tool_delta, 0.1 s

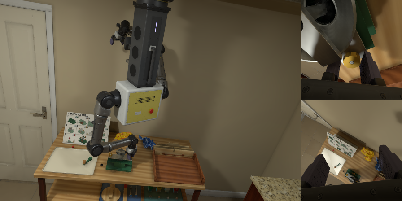R -234 318 1738, -36 81 46, 75 -4 66, 94. L 10 1193 1393, 0 100 1, 61 -1 79, 36. Base. Camera 1315, 7 42 91, 99 -16 0

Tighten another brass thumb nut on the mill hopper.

R500500500 L500500500500500500464 B500500500
